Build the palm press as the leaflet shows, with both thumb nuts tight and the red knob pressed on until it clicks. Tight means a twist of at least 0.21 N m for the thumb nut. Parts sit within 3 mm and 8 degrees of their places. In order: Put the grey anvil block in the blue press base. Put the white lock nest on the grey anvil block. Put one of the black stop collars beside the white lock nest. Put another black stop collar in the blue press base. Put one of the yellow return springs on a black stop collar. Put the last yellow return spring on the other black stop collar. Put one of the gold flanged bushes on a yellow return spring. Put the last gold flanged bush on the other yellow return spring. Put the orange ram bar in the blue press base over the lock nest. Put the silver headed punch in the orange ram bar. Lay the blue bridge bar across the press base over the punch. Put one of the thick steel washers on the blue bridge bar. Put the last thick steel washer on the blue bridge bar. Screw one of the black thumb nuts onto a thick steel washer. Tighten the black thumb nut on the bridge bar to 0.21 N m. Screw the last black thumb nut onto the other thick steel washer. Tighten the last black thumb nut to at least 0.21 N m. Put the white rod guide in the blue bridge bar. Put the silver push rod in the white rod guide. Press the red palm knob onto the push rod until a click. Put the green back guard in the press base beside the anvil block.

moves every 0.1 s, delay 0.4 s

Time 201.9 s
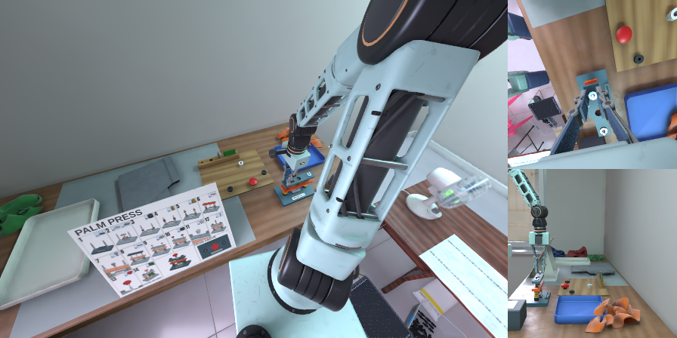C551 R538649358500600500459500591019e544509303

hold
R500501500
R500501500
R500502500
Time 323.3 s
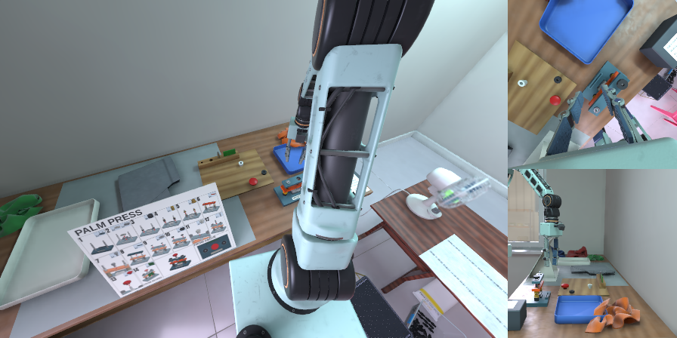C551 R548637375501600498598499481044e532511310

R487504506500482500504
R485503506500481500500
R486503506500481500500
R486504506500481500500
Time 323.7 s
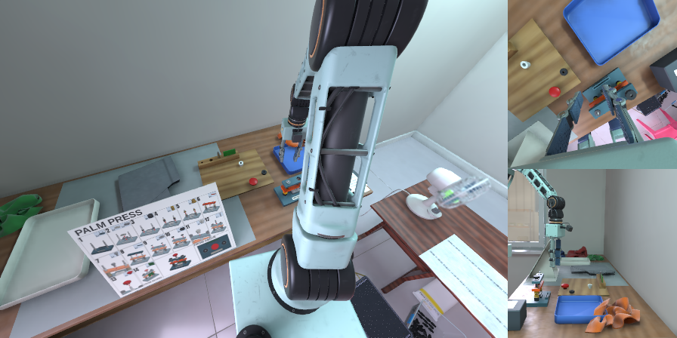C551 R542639379500600499600500508047e532512312

R486504507500482501500
R486504507500482501500
R487505506500481500500
R487506506501481500503
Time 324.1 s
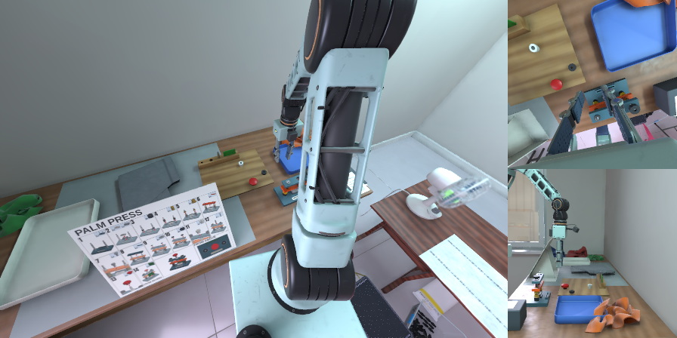C551 R536640382501600499593499536041e531514314

R487507507501482501503
R488508506500482500503
R488509505500482500494
R489510505500483500500
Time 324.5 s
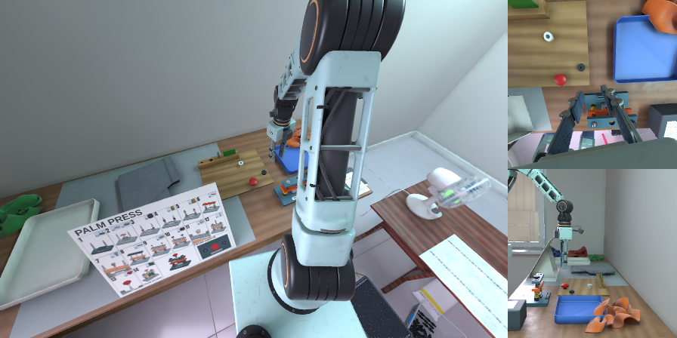C551 R531642385501600499581500558041e531516317

R490511505500483501500
R491512504500483501500
R492513503500483500500
R493513503501484500500
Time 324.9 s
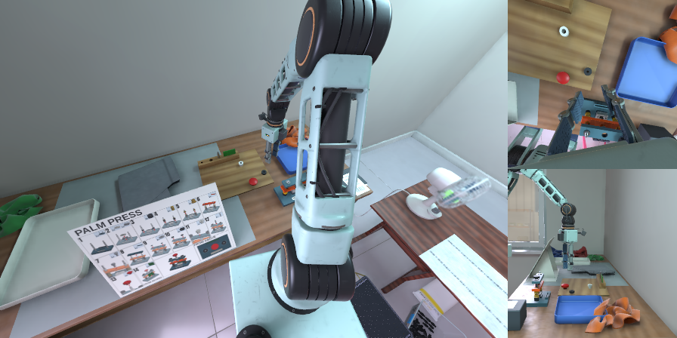C551 R525645388501600499562500579044e530518320

R493515502501484500500
R496515502500484500500
R496515502500484500500
R498515501500485500500
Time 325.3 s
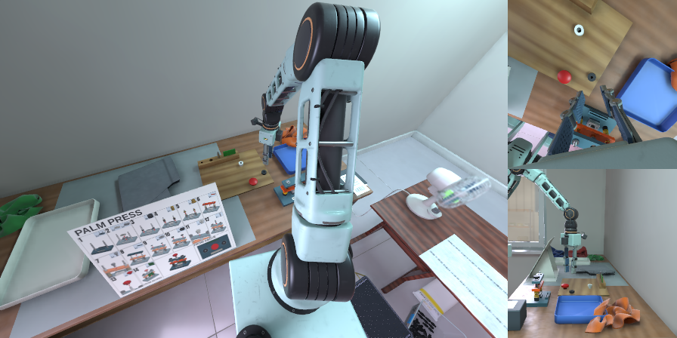C551 R520651391501600499536500593038e531522325

R499515500500486501500
R500515501500487501500
R500516501500487500500
R500515500501488500500
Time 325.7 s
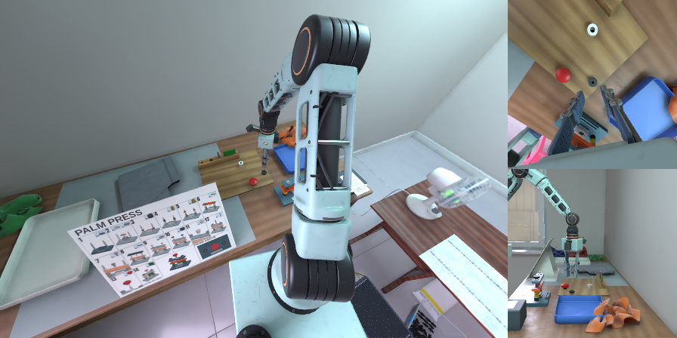C551 R517657392501600500512500599038e532525328

R500514500501489500500
R501512500500489500500
R500510500500490500500
R500508500
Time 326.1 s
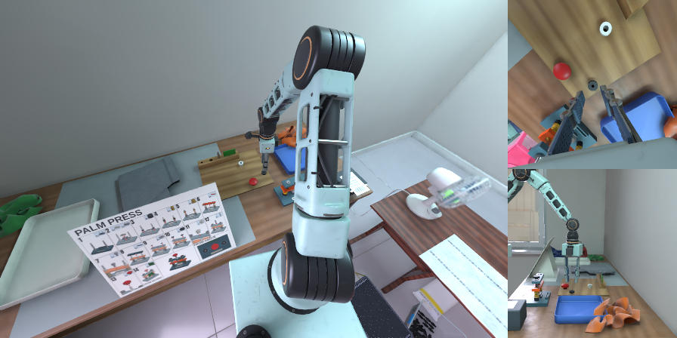C551 R516663392500600499495501600038e533529332

R500506499500498500500
R500505500
R500504500
R500503500
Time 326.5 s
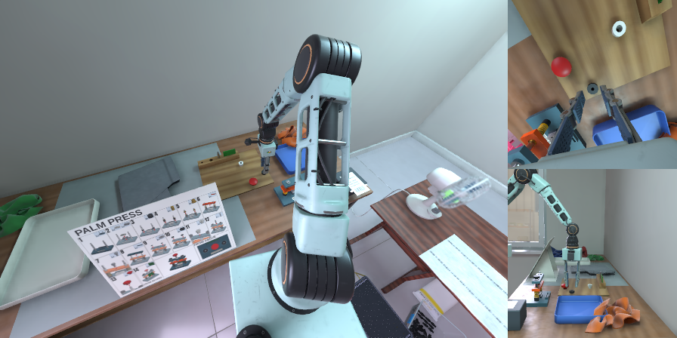C551 R516670392501600500475500597038e535533335

hold
hold
R500500500
hold
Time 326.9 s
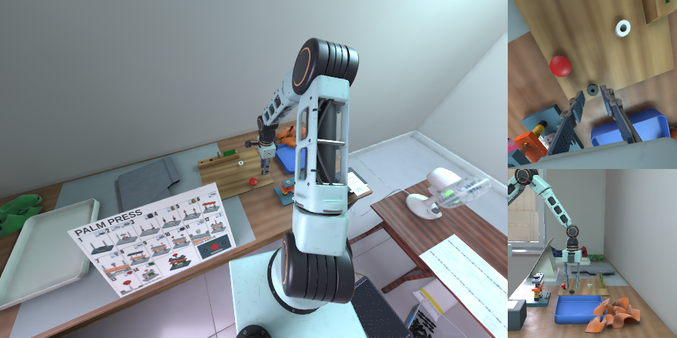C551 R515672392501600500474500596038e535534336

hold
R500504500
R500508500
R500511500
R500511500
R500507500
R499503500
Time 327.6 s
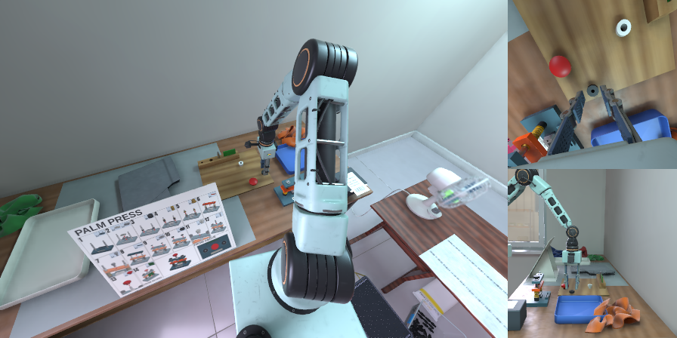C551 R515673392501600500474500596038e535535337

R499501500
hold
hold
hold
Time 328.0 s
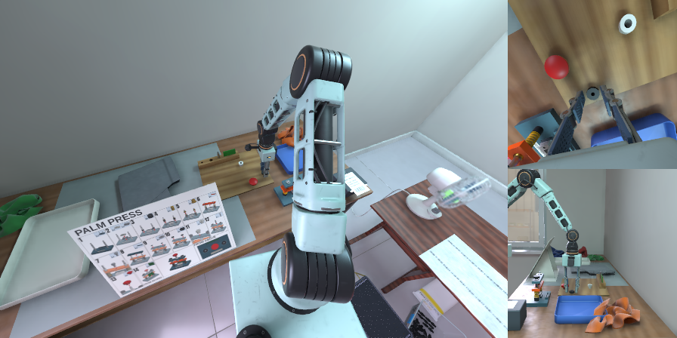C551 R516677392501600500474500596038e534537339

R500500500500500500462
hold
hold
hold
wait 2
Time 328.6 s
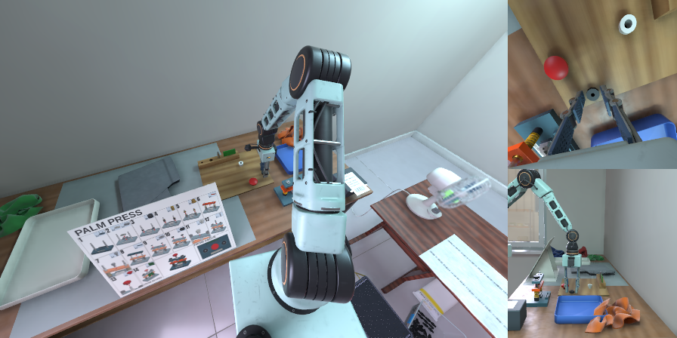C551 R515677392501600500474500596038e534537339

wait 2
R500496501
R500491501
R501482500
R501474500
